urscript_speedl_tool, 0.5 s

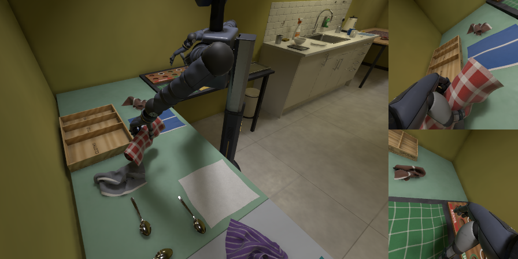R -116 520 1526, 0 100 1, -99 0 10, 96, tips 15 -12 123, 21 106 124, 4 107 125, -13 107 122, -28 105 102. L -227 582 706, 0 100 -1, 83 0 -56, 44, tips 19 -13 124, 21 -73 125, 4 -72 125, -13 -72 122, -27 -68 109. Base. Camera 732, 1 61 79, 100 -2 0

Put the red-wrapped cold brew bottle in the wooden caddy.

speedl(in_tool([0.000, 0.000, 0.000, 0.00, 0.00, 0.00]), a=5) # right
rq_move(0) # right
set_thumb([0.000, 0.000, 0.000]) # right
set_index([0.000, 0.000, 0.000]) # right
set_middle([0.000, 0.000, 0.000]) # right
set_ring([0.000, 0.000, 0.000]) # right
set_little([0.000, 0.000, 0.000]) # right
speedl(in_tool([-0.004, -0.171, -0.023, 0.01, -0.07, 0.30]), a=5) # left
rq_move(177) # left
set_thumb([0.000, 0.000, 0.000]) # left
set_index([0.000, 0.000, 0.000]) # left
set_middle([0.000, 0.000, 0.000]) # left
set_ring([0.000, 0.000, 0.000]) # left
set_little([0.000, 0.000, 0.000]) # left
set_base([0.000, 0.000, 0.000])
